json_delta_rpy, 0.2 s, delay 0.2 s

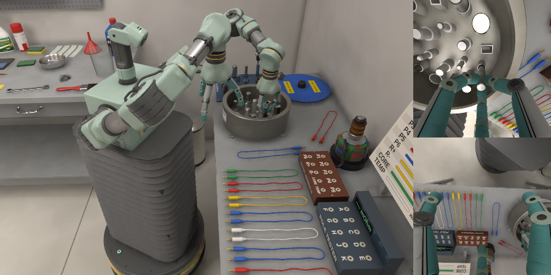R 383 -8 1162, 0 0 -100, 0 100 0, 142, tips 0 -82 147, 71 41 147, -71 41 147. L 465 301 977, 0 -1 -100, 98 21 -1, 9, tips 0 11 145, 12 -6 146, -12 -7 146. Base. Camera 754 -776 1707, -37 69 -63, 89 45 -2

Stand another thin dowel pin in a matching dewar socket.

{"left": {"position": {"x": 0.1, "y": -0.3, "z": -3.3}, "grip": 0.05}}
